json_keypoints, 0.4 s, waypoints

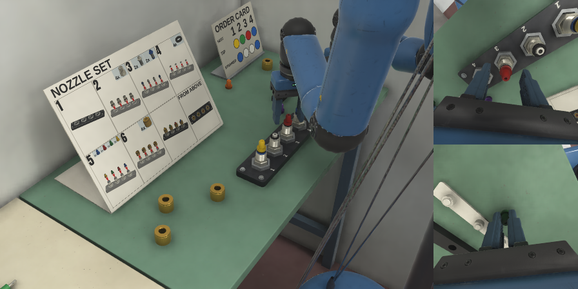R 317 -351 21, 0 0 -100, -86 51 0, 13. L 329 -73 84, 0 0 -100, 71 71 0, 52. Base. Camera -109 891 812, 44 -65 -62, -82 -57 1
{"right": {"points": [317.1, -350.8, 141.0, 331.6, -359.1, 21.1, 302.9, -342.3, 21.0]}, "left": {"points": [328.6, -73.7, 203.8, 354.0, -47.9, 83.8, 303.1, -98.6, 83.7]}, "base": [0.0, 0.0, 0.000]}

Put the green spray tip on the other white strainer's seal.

{"right": {"points": [317.1, -350.9, 151.7, 329.3, -357.8, 31.7, 305.3, -343.8, 31.7]}, "left": {"points": [328.4, -74.0, 214.6, 354.9, -47.3, 94.8, 302.3, -99.6, 94.5]}, "base": [-0.1, -0.1, 0.000]}
